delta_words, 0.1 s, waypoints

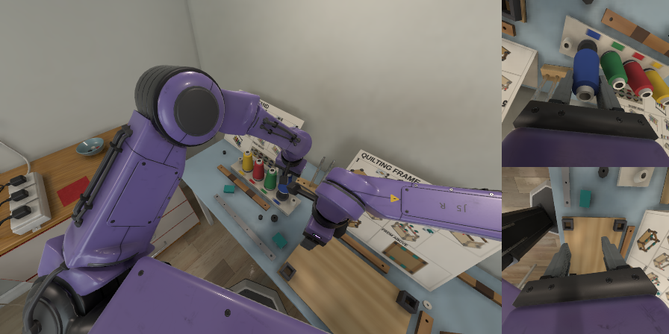R 162 461 153, 0 100 0, 55 0 83, 58. L 145 527 393, 10 98 14, -83 0 55, 44. Base. Camera 1492, 0 76 64, 100 0 0

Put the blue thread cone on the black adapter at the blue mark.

R right 0 tipaway 0 L down 44 tipaway 0 close 10 B500500501
